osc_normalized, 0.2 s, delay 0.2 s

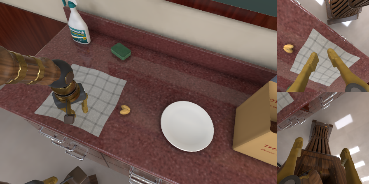R 299 19 1143, 0 -1 -100, 0 -100 1, 100. L 382 293 1020, 0 0 -100, -100 -8 0, 26. Camera 443 -20 1574, 25 47 -85, 92 -39 6

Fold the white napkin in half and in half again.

[0.000, 0.000, 0.000, 0.000, 0.000, 0.000, -1.00, 0.039, -0.050, -0.071, -0.004, -0.009, 0.220, 0.48]
